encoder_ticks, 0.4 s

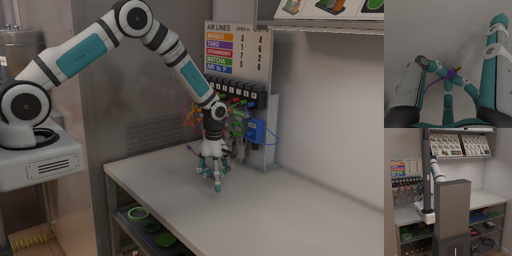R joints 7 50 93 0 38 -139, 628 -67 30, -1 0 -100, -67 74 1, 11, tips 0 -14 133, 105 -34 136, 7 11 133, -8 11 133, -103 -34 137. Torso joints 764. Base. Camera -90 -938 594, 55 77 -32, 81 -59 0
2125,2615,3101,2049,2482,464,11,0,-14,133,105,-34,136,7,11,133,-8,11,133,-103,-34,137,764,0,0,2048

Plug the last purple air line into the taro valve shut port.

2183,2541,3254,2048,2404,409,0,0,-3,124,106,-34,135,1,1,124,-1,1,124,-102,-33,138,764,0,0,2048
